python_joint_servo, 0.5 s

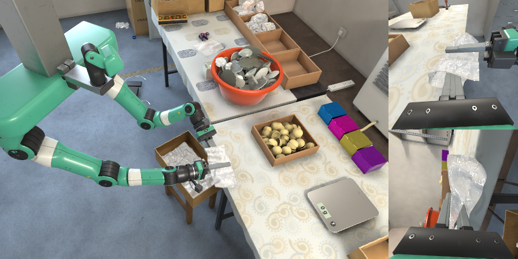R joints -27 43 52 -127 22 37, 588 182 761, 71 69 -14, -10 -10 -99, 11. L joints 19 26 100 -135 77 -39, 541 205 754, 77 -46 -43, -51 -86 0, 0. Torso joints 12. Base. Camera 739 -449 1768, -28 57 -77, 89 46 2
right.servo_j([-0.473, 0.743, 0.915, -2.223, 0.379, 0.642])
right.gripper.move(0.011)
left.servo_j([0.323, 0.449, 1.743, -2.362, 1.344, -0.687])
left.gripper.move(0.000)
torso.move(0.012)
base.move(0.000, 0.000, 0.000)

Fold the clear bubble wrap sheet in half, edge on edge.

right.servo_j([-0.480, 0.713, 0.978, -2.325, 0.379, 0.750])
right.gripper.move(0.005)
left.servo_j([0.322, 0.448, 1.742, -2.366, 1.347, -0.685])
